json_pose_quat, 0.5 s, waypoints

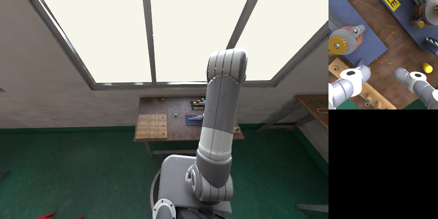R 586 -206 904, -1 0 -100, 78 -62 -1, 35, tips 0 -31 175, 30 120 161, 0 27 177, -30 120 161. Base. Camera 13 164 1596, 59 6 -81, 10 -100 0
{"arm": {"position": [0.586, -0.206, 0.904], "rotation": [0.002, -0.901, -0.435, 0.003], "gripper": 0.035, "thumb": [0.000, -0.031, 0.175], "index": [0.030, 0.120, 0.161], "middle": [0.000, 0.027, 0.177], "ring": [-0.030, 0.120, 0.161]}, "base": [0.000, 0.000, 0.000]}

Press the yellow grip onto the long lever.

{"arm": {"position": [0.639, -0.294, 0.877], "rotation": [-0.002, -0.864, -0.504, -0.001], "gripper": 0.039, "thumb": [0.000, -0.032, 0.176], "index": [0.030, 0.126, 0.157], "middle": [0.000, 0.030, 0.178], "ring": [-0.030, 0.125, 0.157]}}
